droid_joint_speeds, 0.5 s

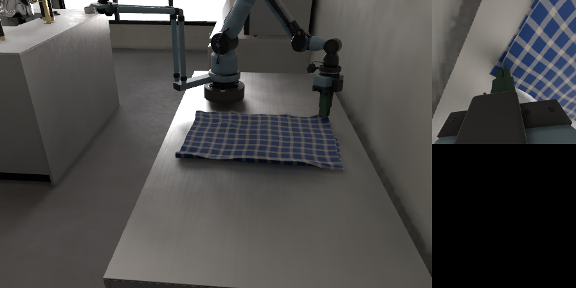R joints -20 28 138 -7 87 22, 385 108 33, 9 -10 -99, -4 -99 10, 2. Camera 1011 -885 540, -67 56 -49, 64 77 0

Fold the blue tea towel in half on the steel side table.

[0.00, 0.02, 0.06, 0.07, -0.08, 0.00, 1.00]
